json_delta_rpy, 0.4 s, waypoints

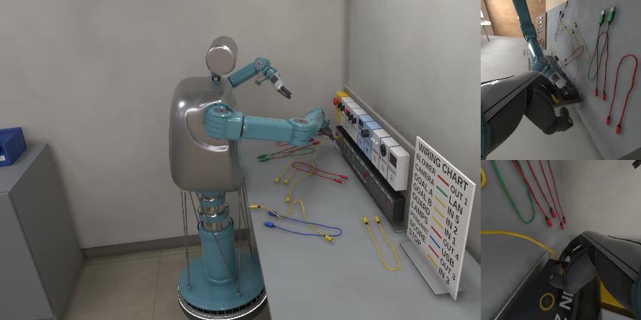R 600 132 76, 64 4 -76, -7 100 -1, 6, tips 21 32 106, 19 60 107, 7 45 62. L 439 347 227, 67 0 -74, 0 100 -1, 11, tips 17 -28 106, 18 -66 108, 6 -44 75. Base. Camera 90 -1732 921, 3 90 -44, 99 -8 -9

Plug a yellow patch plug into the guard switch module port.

{"right": {"position": {"x": -66.1, "y": -21.3, "z": 42.1}, "rotation": {"roll": 0.6, "pitch": -1.6, "yaw": 0.0}, "grip": 0.12, "thumb": {"thumb_x": -3.0, "thumb_y": -4.0, "thumb_z": 0.0}, "index": {"index_x": -1.0, "index_y": 6.5, "index_z": 0.2}, "middle": {"middle_x": 0.0, "middle_y": -2.3, "middle_z": 10.5}}, "left": {"position": {"x": -0.1, "y": -0.3, "z": 0.2}, "thumb": {"thumb_x": -0.3, "thumb_y": 0.7, "thumb_z": 0.3}, "index": {"index_x": 0.0, "index_y": 0.0, "index_z": -0.1}, "middle": {"middle_x": 0.0, "middle_y": 0.0, "middle_z": 0.6}}, "base": {"forward": 0.0, "left": -0.1, "turn_left": 0.0}}
